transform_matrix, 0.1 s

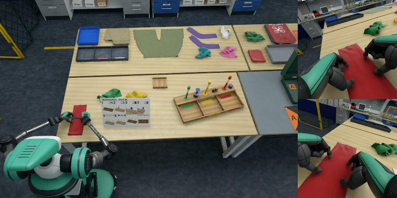R 546 -28 18, 2 42 -91, 100 0 2, 30, tips 15 16 124, 15 77 125, 6 44 74, -10 40 66, -22 39 59. L 547 61 18, 2 -42 -91, -100 0 -2, 28, tips 15 -17 124, 15 -77 125, 6 -44 74, -10 -41 66, -21 -39 60. Base. Camera -330 -622 1725, 53 -1 -84, -2 -100 0
right matrix: -0.010 1.000 0.018 0.546 0.908 0.002 0.419 -0.028 0.419 0.021 -0.908 0.018; gripper: 0.030; thumb: 0.015 0.016 0.124; index: 0.015 0.077 0.125; middle: 0.006 0.044 0.074; ring: -0.010 0.040 0.066; little: -0.022 0.039 0.059
left matrix: -0.006 -1.000 0.019 0.547 -0.906 -0.003 -0.423 0.061 0.423 -0.020 -0.906 0.018; gripper: 0.028; thumb: 0.015 -0.017 0.124; index: 0.015 -0.077 0.125; middle: 0.006 -0.044 0.074; ring: -0.010 -0.041 0.066; little: -0.021 -0.039 0.060
base: 0.000 0.000 0.000

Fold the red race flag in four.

right matrix: -0.012 1.000 0.023 0.546 0.908 0.001 0.420 -0.029 0.419 0.026 -0.907 0.014; gripper: 0.029; little: -0.021 0.039 0.059
left matrix: -0.007 -1.000 0.024 0.547 -0.906 -0.003 -0.423 0.061 0.423 -0.025 -0.906 0.014; gripper: 0.029; thumb: 0.015 -0.016 0.124; ring: -0.010 -0.040 0.066; little: -0.021 -0.039 0.059
base: 0.000 0.000 0.001
